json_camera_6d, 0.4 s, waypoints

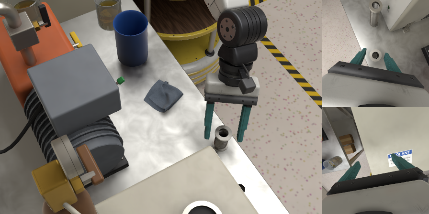R -324 -614 1105, -1 52 86, -49 -75 44, 110. L 145 62 939, -5 84 53, -100 -9 4, 64. Camera 890, 1 -52 -85
{"right": {"position": [-0.324, -0.614, 1.105], "rotation": [-0.870, 0.417, -0.265, -0.494, -0.748, 0.444], "gripper": 0.110}, "left": {"position": [0.145, 0.062, 0.939], "rotation": [-0.078, 0.528, -0.846, -0.995, -0.088, 0.037], "gripper": 0.064}}

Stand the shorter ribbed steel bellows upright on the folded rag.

{"right": {"position": [-0.324, -0.614, 1.105], "rotation": [-0.870, 0.416, -0.266, -0.494, -0.747, 0.444], "gripper": 0.110}, "left": {"position": [0.143, 0.078, 0.949], "rotation": [-0.077, 0.522, -0.849, -0.995, -0.090, 0.035], "gripper": 0.063}}
